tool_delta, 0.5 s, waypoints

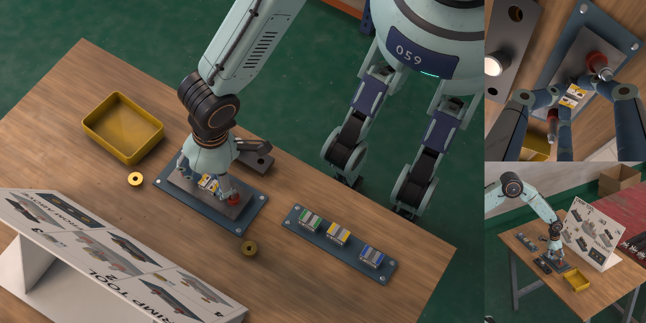R -45 1155 624, 0 100 0, -55 0 -84, 24, tips 0 -7 145, 24 13 146, -23 13 147. Base. Camera 1191, 1 87 50, 100 -1 0

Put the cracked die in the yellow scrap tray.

R500500476500500500484t500507495i487493495m514493494 B500500500
